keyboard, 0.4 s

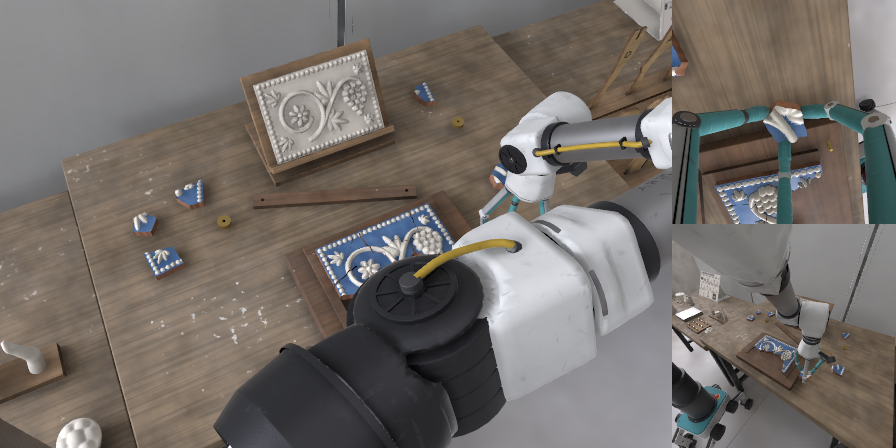R 327 923 588, 0 100 0, -31 0 -95, 39, tips 0 -25 198, 23 14 199, -22 14 199. Base. Camera 997, 0 84 55, 100 0 0

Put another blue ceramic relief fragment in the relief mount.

> a72 r6 s42 q10 x15 middle -1 -2 0
